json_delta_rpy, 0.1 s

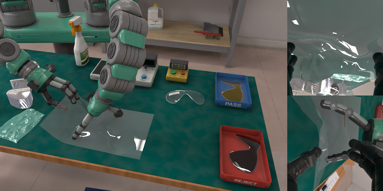R 702 165 85, 21 72 -66, 18 64 75, 46, tips 0 -32 145, 12 31 147, -12 31 147. L 714 217 18, -21 -51 -84, 95 -31 -5, 126, tips 0 75 146, 12 -75 147, -12 -74 146. Camera 1374 393 621, -80 3 -60, 3 100 1

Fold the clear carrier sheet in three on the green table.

{"right": {"position": {"x": 2.5, "y": 6.2, "z": 6.0}, "rotation": {"roll": 2.3, "pitch": -1.2, "yaw": -0.1}}, "left": {"position": {"x": 0.2, "y": -0.6, "z": 0.0}, "index": {"index_x": 0.0, "index_y": 1.0, "index_z": -0.1}}}
